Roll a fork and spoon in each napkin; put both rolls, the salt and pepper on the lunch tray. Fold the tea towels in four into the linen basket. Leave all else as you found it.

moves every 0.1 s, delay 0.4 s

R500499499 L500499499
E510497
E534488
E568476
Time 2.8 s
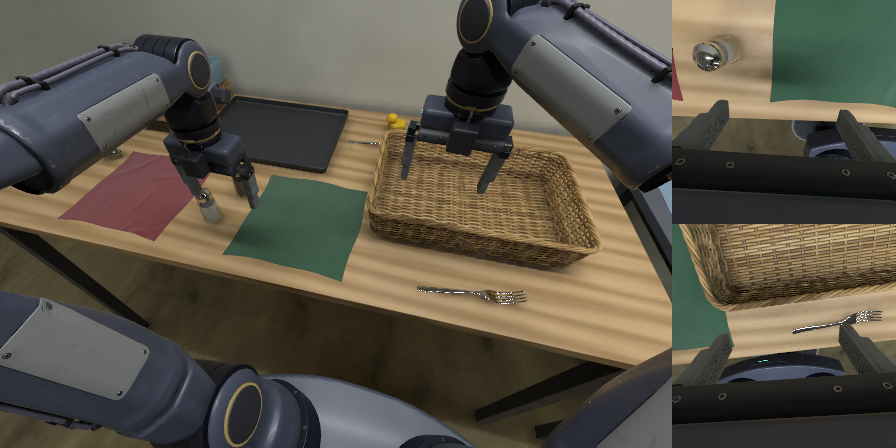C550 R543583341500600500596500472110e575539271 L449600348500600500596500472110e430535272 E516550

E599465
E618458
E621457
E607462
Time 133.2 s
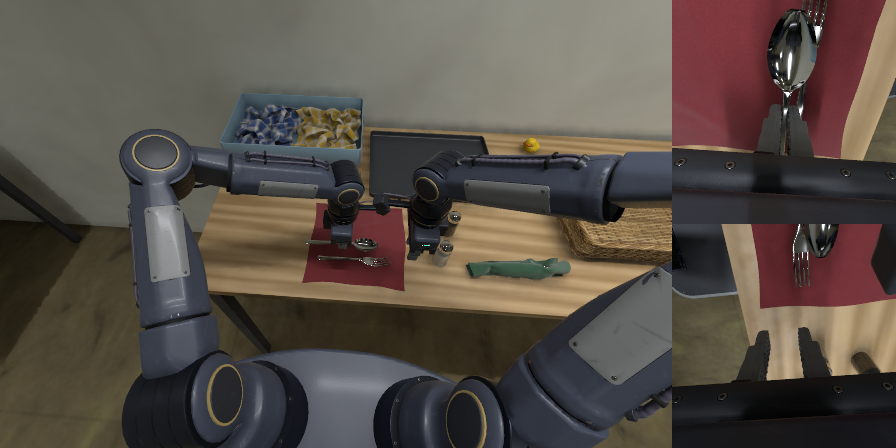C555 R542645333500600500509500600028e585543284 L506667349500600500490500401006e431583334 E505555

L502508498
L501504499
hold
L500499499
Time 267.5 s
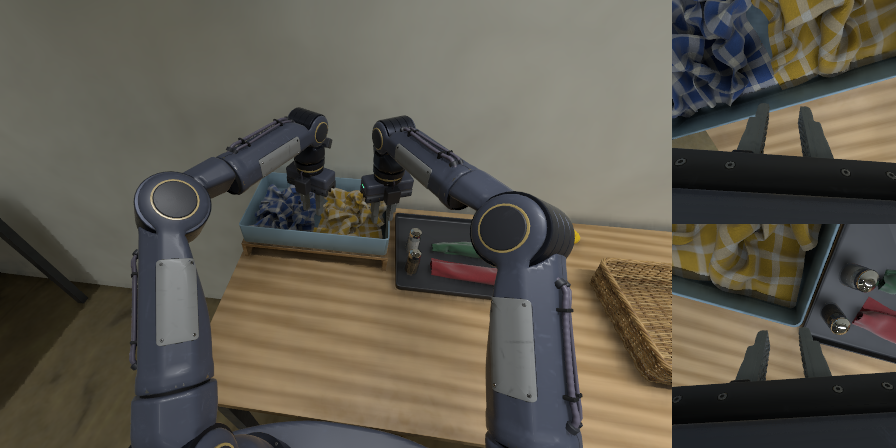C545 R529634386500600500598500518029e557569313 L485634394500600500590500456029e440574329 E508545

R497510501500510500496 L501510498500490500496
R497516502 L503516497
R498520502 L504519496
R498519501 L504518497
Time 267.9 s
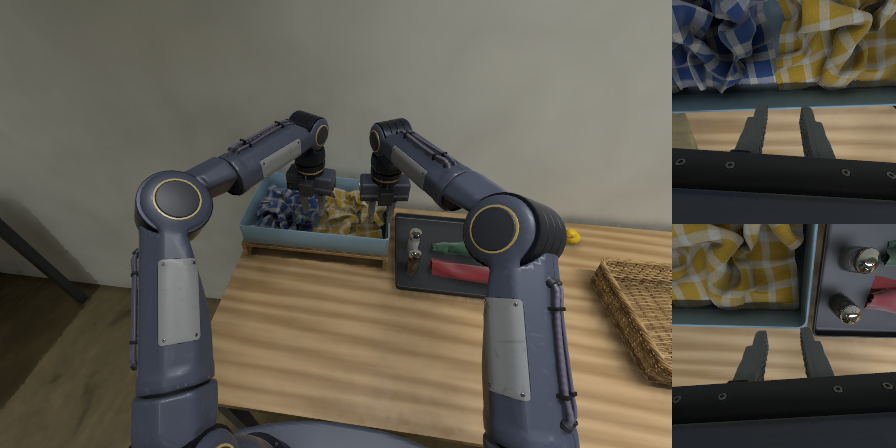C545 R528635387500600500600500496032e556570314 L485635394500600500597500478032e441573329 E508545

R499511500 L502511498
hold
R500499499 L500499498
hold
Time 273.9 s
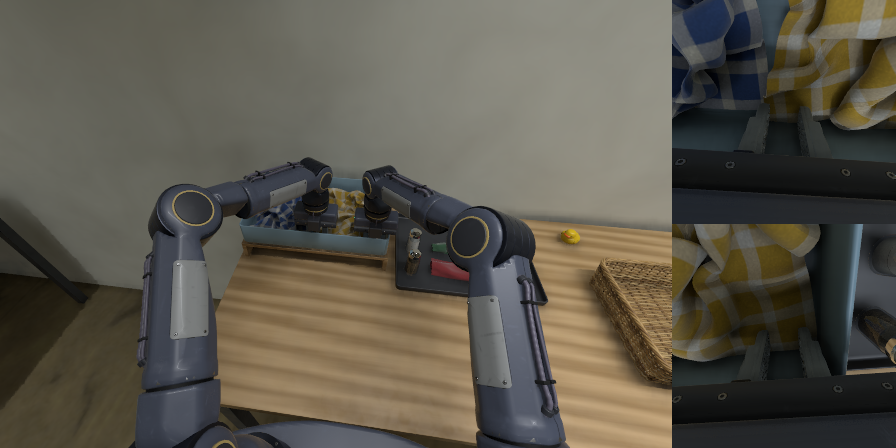C545 R526665389500600500599500487028e555581321 L487664394500600500599500486028e440583334 E508545

hold
hold
hold
R500502498500500500490 L500501499500500500490
R500502499500500500490 L501501499500500500490
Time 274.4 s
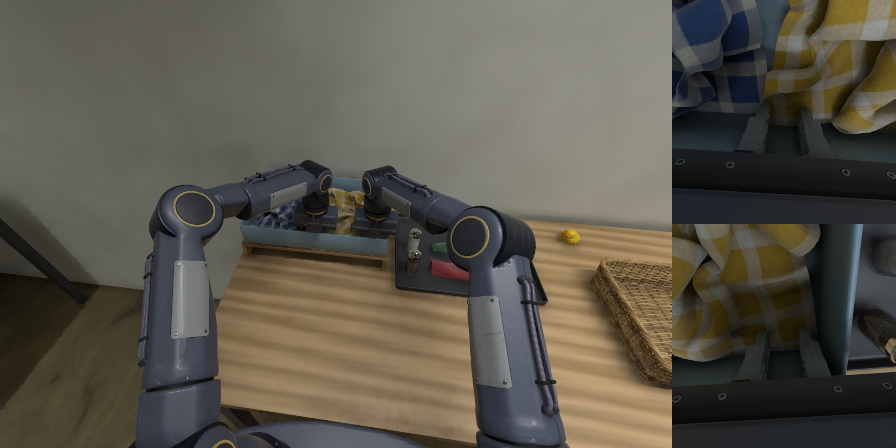C545 R526665389500600500599500487028e555581321 L487665394500600500599500486028e440584335 E508545

R500502499500500500490 L501501498500500500490
R500502499500500500496
R500502498500500500503
L501501499499500500503
R500502498500500500490 L501501499499500500496
R500502498500500500490
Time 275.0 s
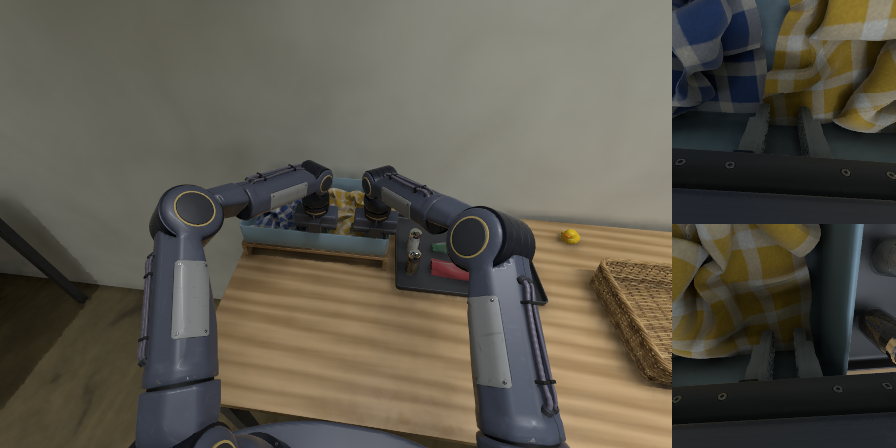C545 R526665390500600500599500487019e555581321 L487665394500600501599500486025e440584335 E508545

R499502498500500500490
hold
hold
R500502499500500500503
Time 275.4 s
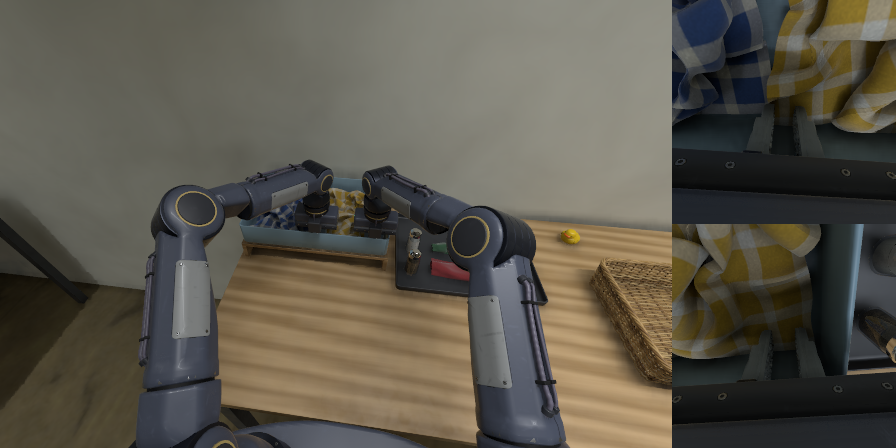C545 R526665389500600500599500487022e555581321 L487665394500600500599500487022e440584335 E508545

R500502499500500500497 L501501498500500500494
L502501498
R500502498
hold
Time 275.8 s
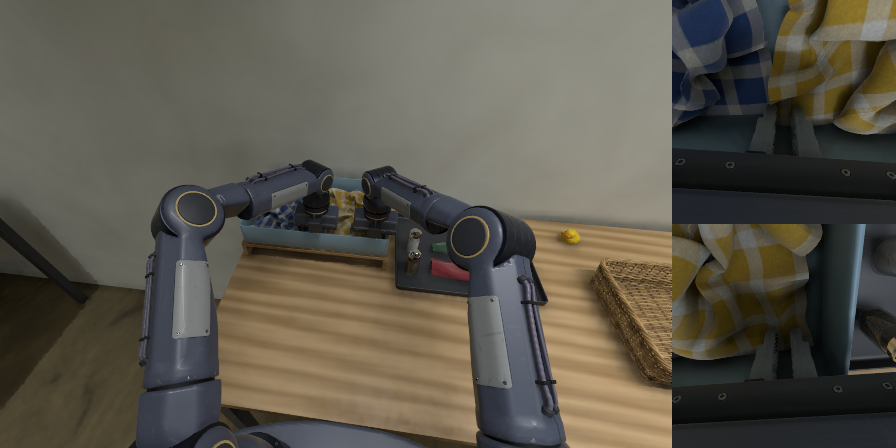C545 R525665389500600500599500487012e555581321 L487665394499600500599501487015e440584335 E508545

hold
hold
R500502498499500500496 L501501499500500500497
hold
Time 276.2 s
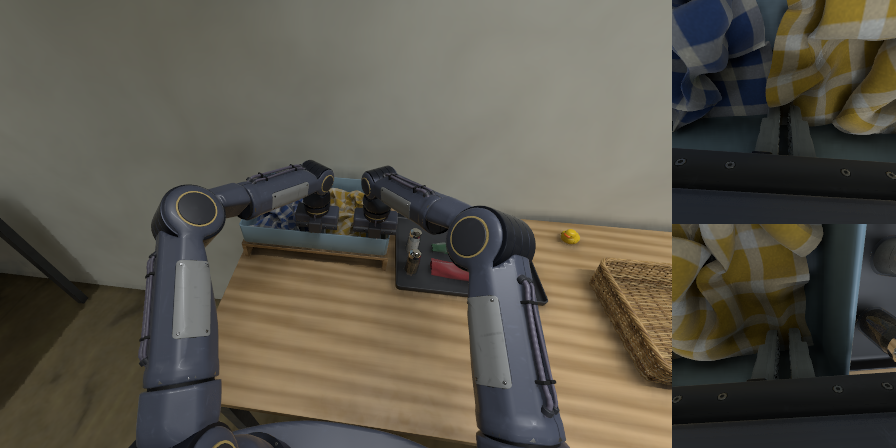C545 R525665390500600501599500487010e555581321 L488665394499600500599501487008e441584335 E508545

R499502498500500500505
L501501499500500499504
L501501498500500499506
L501501498
R500502499499500500495
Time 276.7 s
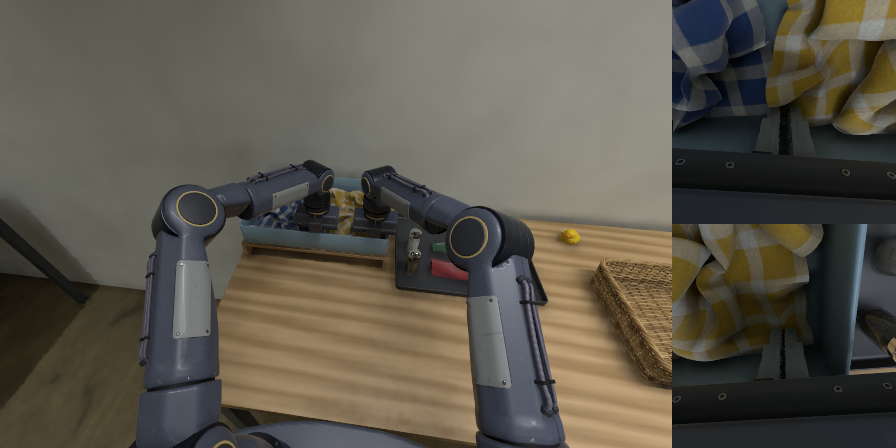C545 R525665389500600500599500487002e555581321 L488665394499600500599501487005e441584335 E508545

hold
R499501498 L501501498500500500495
hold
hold
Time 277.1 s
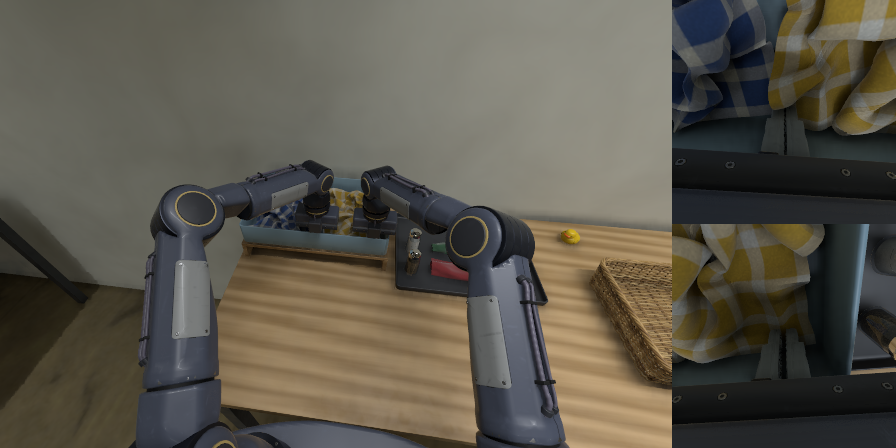C545 R525665390500600500599500487004e555581321 L488665394500600500599500487003e440584335 E508545

R500501499
hold
hold
hold
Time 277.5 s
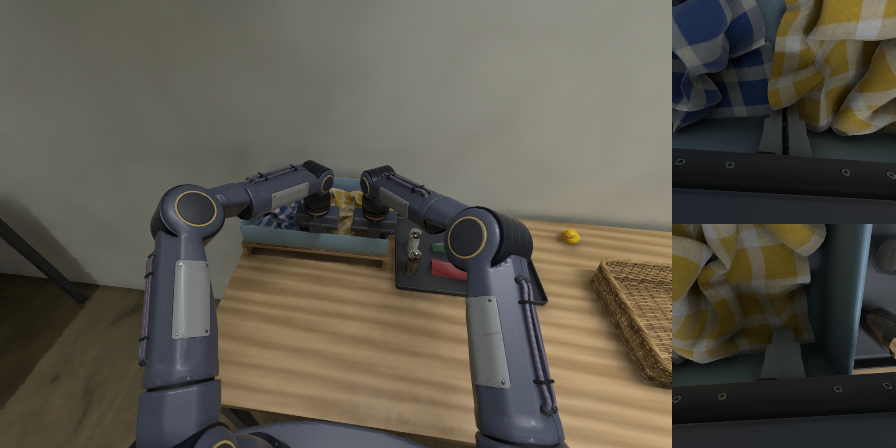C545 R525665389501600500599499487000e554582321 L488665394500600501599500487003e440584335 E508545

R500493499 L501492499
R501484499 L501484500
R501478499501500501500 L501478500
R500477499 L501478499
R500478500 L501478499
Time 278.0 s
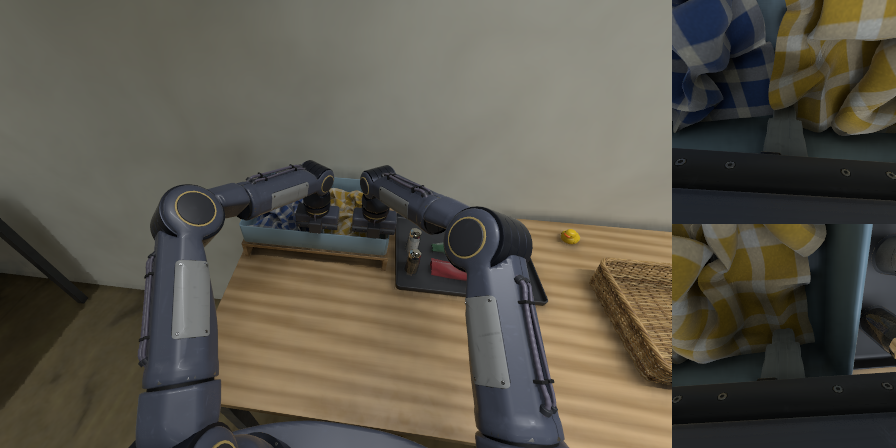C545 R525665389501600499599499487000e554582321 L488665394500600500599500487000e440584335 E508545

R500479500 L500479499
R500480499 L500480499e501498499
R500479499 L500479499
R500479499 L500479499
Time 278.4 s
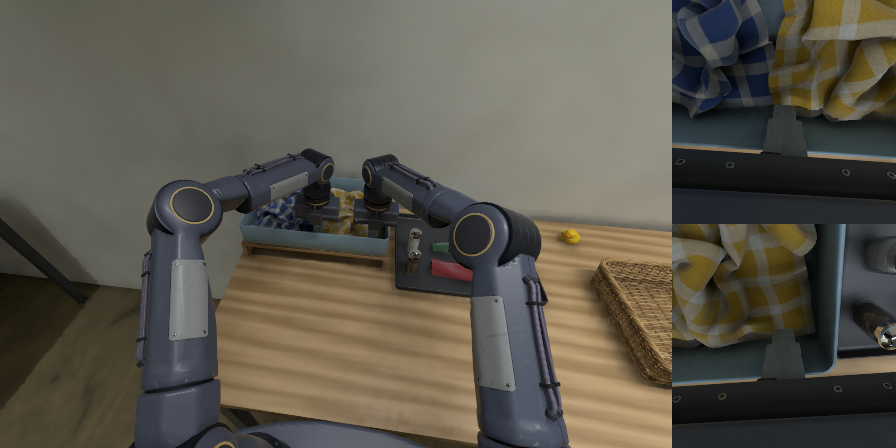C545 R525656389500600500599500487000e555578319 L488656394500600500599500487000e441580333 E508545

R501480499 L501480499
R501488498 L501488499
hold
R500499499
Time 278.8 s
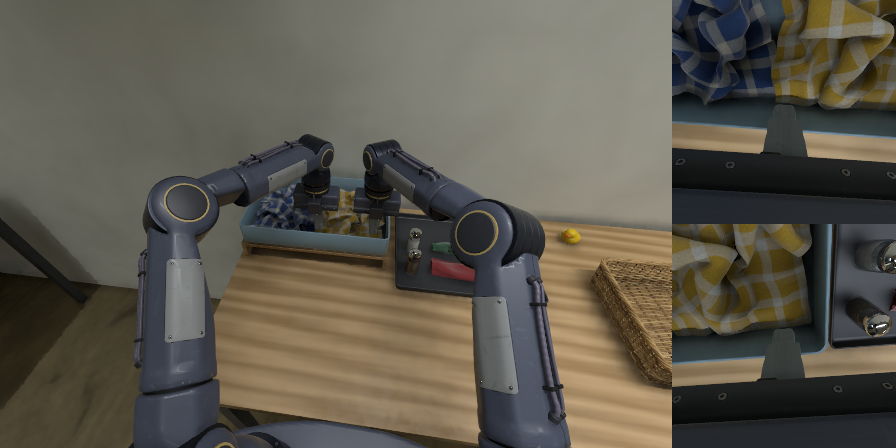C545 R525647390500600500599500487000e554575317 L488647394500600500599500487000e441577332 E508545

hold
L500499499
R500500498500500500515 L500498499500500500514
R499501499 L496494498
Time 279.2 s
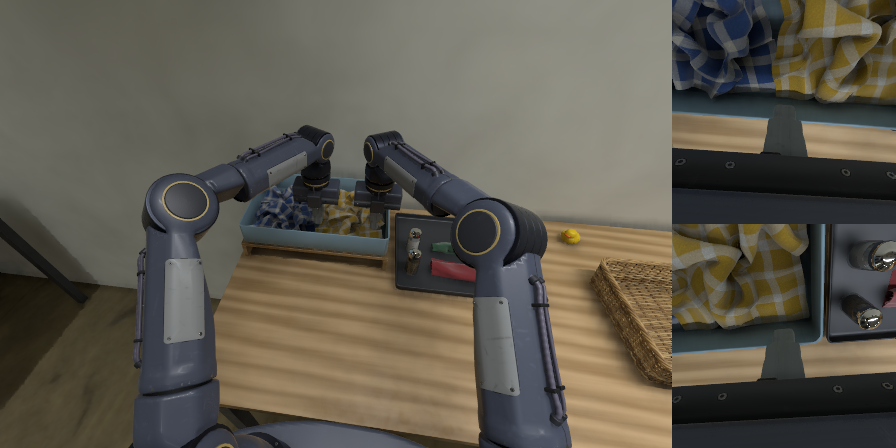C545 R525643390500600500599500487000e554574317 L488643394500600500599500487000e442576331 E508545

R498503499500500500531 L492490497500500500527
R498504499 L490488496
R498504499500500500540 L491488496500500500522
R498503499500500500537 L490487496
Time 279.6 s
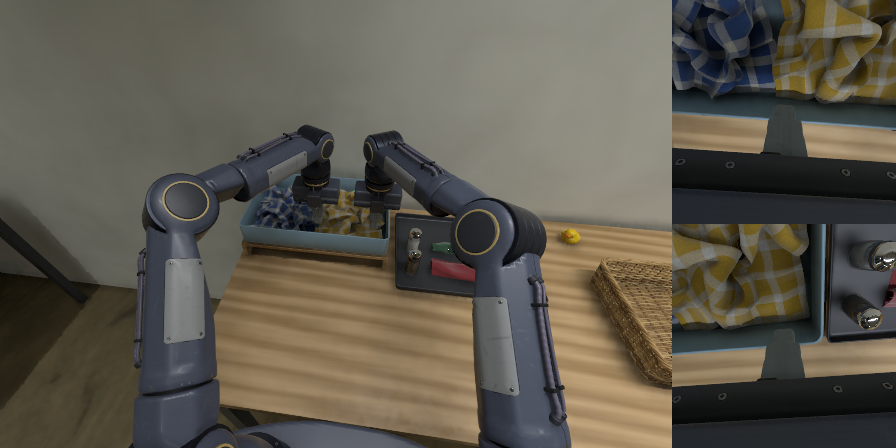C545 R525643390500600500599500487000e553574317 L488642394500600500599500487003e441575331 E508545

R498504499 L491488496
R499512499 L494492498
R500521499
R501524499 L500500499
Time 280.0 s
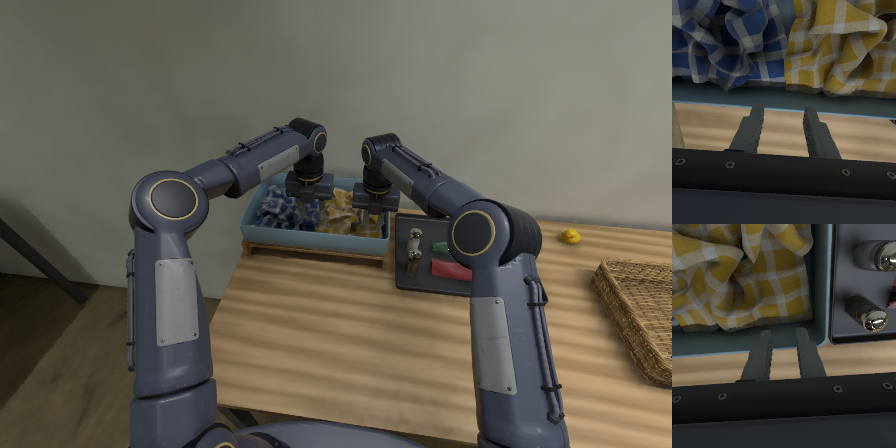C545 R524645390500600500599500487038e553575317 L483637393500600500599500487040e438572328 E508545

R500525498
R500525498
R501523499
R501516499
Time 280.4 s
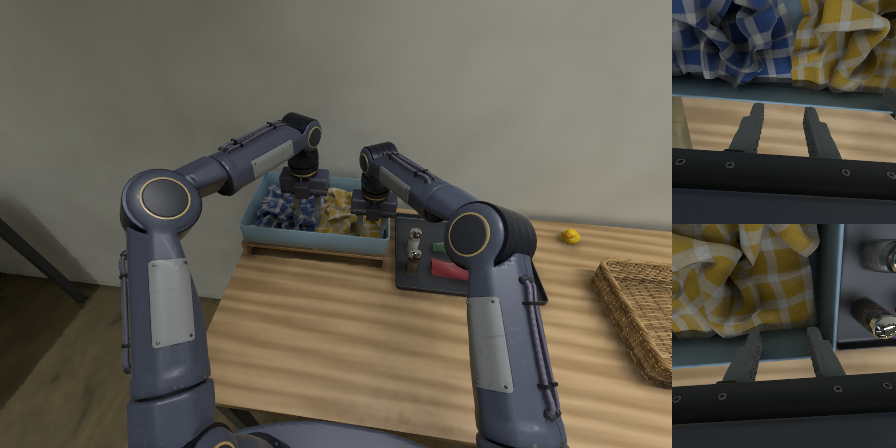C545 R523653390500600500599500487046e553578319 L482635393500600500599500487040e438571327 E508545

R501509499
R501506499
R501506499
hold
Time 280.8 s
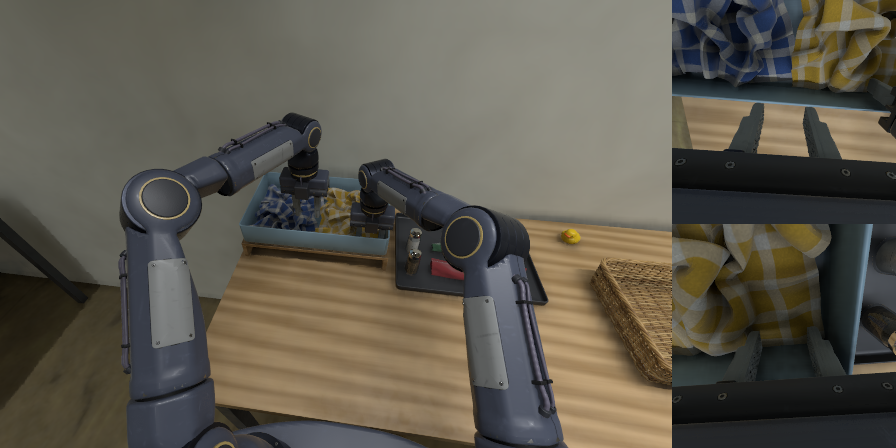C545 R523662390500600499599500487046e553581320 L482635393500600500599500487040e438571327 E508545

hold
hold
R500501499500500500490
R499501499500500500490
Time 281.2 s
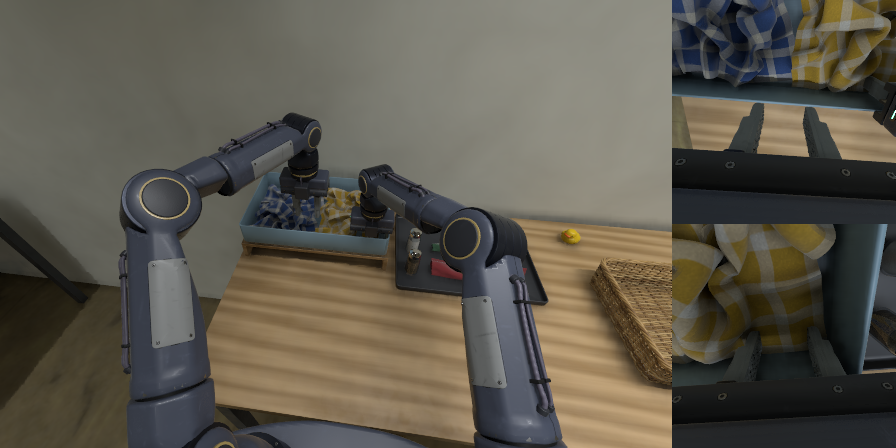C545 R523664390500600500599500487046e553582321 L482635393500600500599500487040e438571328 E508545

R498501499500500500490
hold
R498501499500499500490
R498501498500500500490
R498501498500500500490
R498501499500500500490
R498501499500500500490
